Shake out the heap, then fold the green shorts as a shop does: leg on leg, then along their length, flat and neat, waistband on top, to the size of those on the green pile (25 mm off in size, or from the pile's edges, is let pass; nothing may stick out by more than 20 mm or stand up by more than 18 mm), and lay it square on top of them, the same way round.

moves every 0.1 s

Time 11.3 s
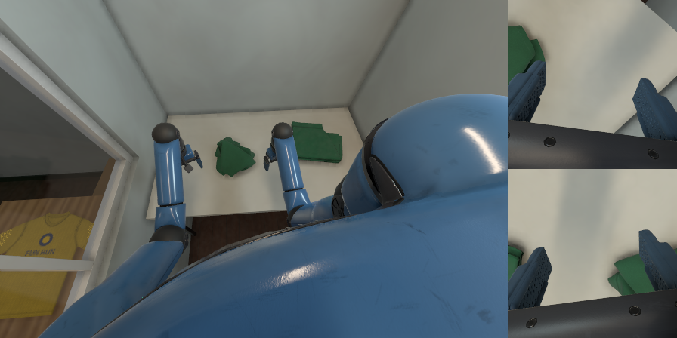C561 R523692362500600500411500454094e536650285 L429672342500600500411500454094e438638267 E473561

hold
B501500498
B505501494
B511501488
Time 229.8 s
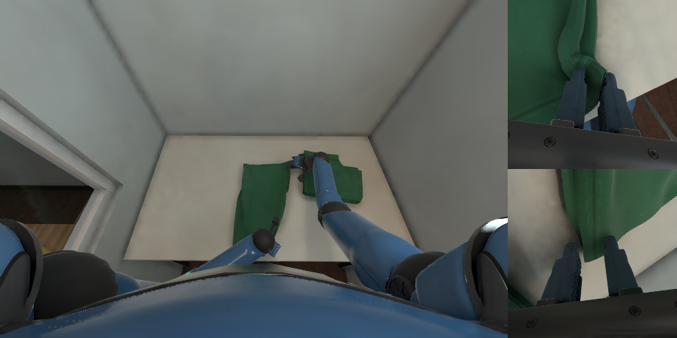C557 R545714393458580542412453500028e559638294 L514714288516598511579494439019e436653240 E500557

hold
hold
R500498499500500500505 L500498500500500500504
R502493497 L501494498
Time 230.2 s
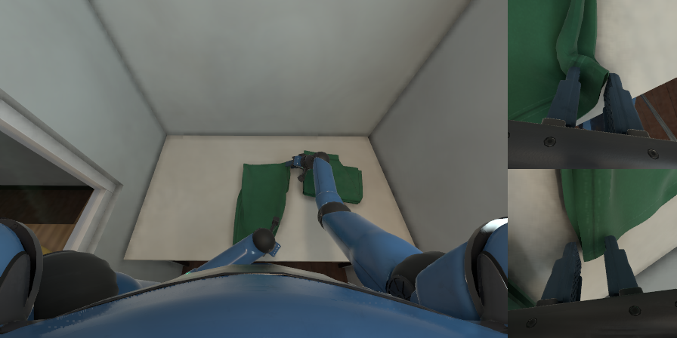C557 R545713392458580542412453500028e559638294 L514713288516598511579494439028e436653240 E500557

R505486495 L501488496
R508477491 L501479495
R510470489 L500471496
R512466488 L495468498
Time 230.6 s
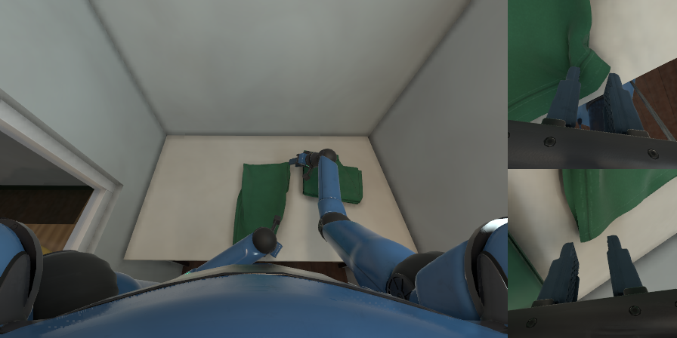C557 R549702389458580542412453500033e559642287 L514703286516598511579494439028e436653240 E500557

R511467489 L491470499
R506480494 L494482500
hold
L500500501
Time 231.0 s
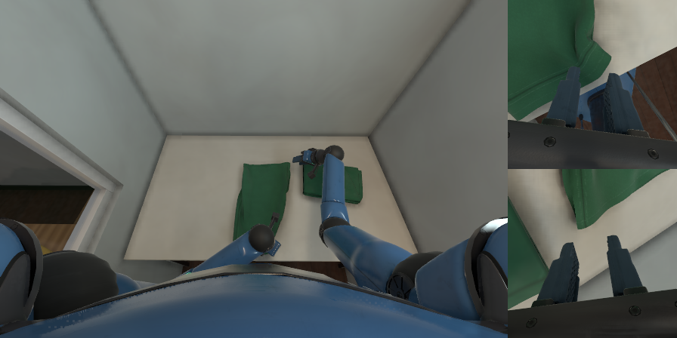C557 R552695386458580542412453500033e560644284 L512696286516598511579494439028e435653239 E500557

R500500501
R500499500
hold
R500499497500498499504 L498499499500498500504
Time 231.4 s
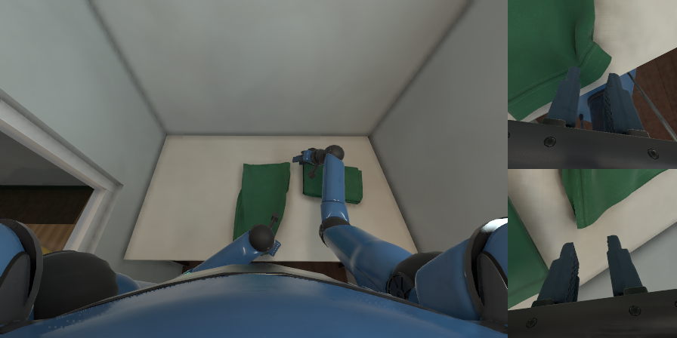C557 R552695386458580542412453500033e559644284 L512696286516598511579494439028e435653239 E500557

R500498492500496498500 L494498500499495500500
R500496486501493496503 L490498501498490500500
R499496481501490494500 L486497501497485499500
R498495477500488493500 L483496500497483499506
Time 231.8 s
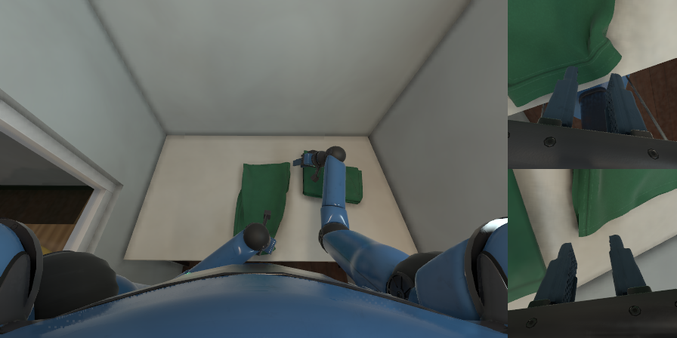C557 R552693379459583538409460488036e559645280 L506695286515598510589491455034e433652237 E500557

R498495476500488493500 L483497500497483500500
R498496476501488493503 L483498500497483500500
R497498475500488493500 L484498500497482499500
R496498476500488493505 L484497501496482499504
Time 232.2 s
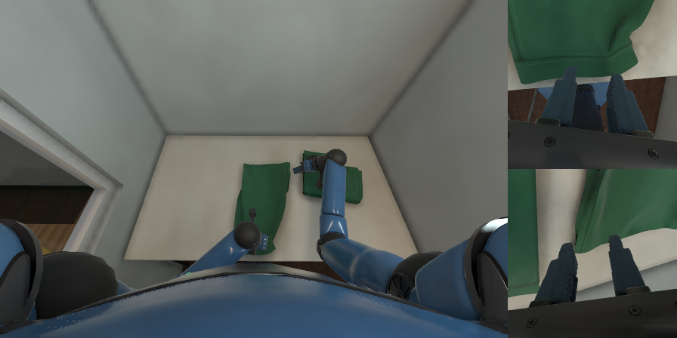C557 R551691368462587531409470471036e557648273 L499694286513599509598489481038e429652234 E500557

R496497476500488493500 L485498501496483500500
R496498474500488494500 L486498500497483500500
R496498474500488494500 L485499500497483500500
R495499474501488493503 L485499500497482500505
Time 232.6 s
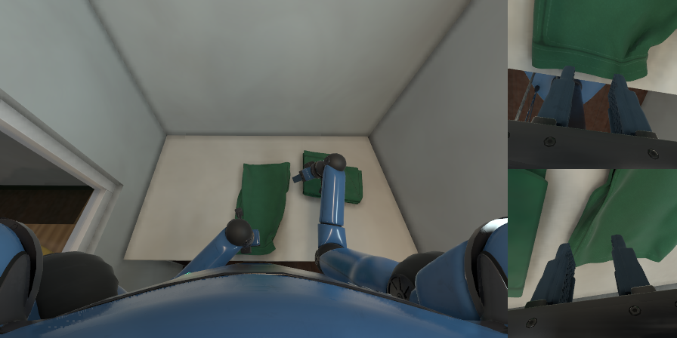C557 R549690357466591525413480454044e555650266 L492693287512599507599488508043e428651230 E500557

R494499474501488493500 L487499500497482500500
R495499474500488493500 L487499500497483500500
R495500474500488493500 L487500500497483499500
R494500474500488493503 L488500500497483499504
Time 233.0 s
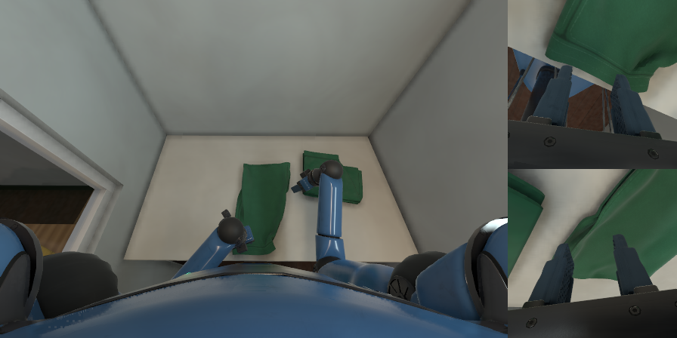C557 R546690345472594520422490438047e553652257 L486693287511599505593488536047e427650227 E500557

R494500473500488493500 L488499500497483500500
R493500473500487494503 L488500500497482500500
R492501472500487495500 L489500500497482500500
R491502472499487496500 L490500500498483501505
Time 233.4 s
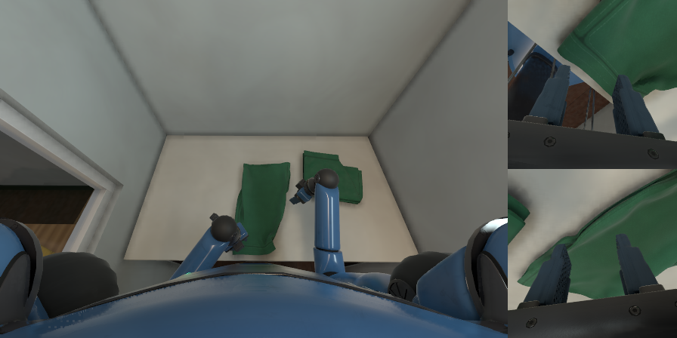C557 R543690333477596515435497424050e551653248 L481693287510599503579490560052e427649224 E500557

R491502471499486496500 L490501500498483501500
R490502471499486496505 L489502500498482500500
R489503471499487496500 L489502500498482500500
R488504470499487496500 L490502500498483501505
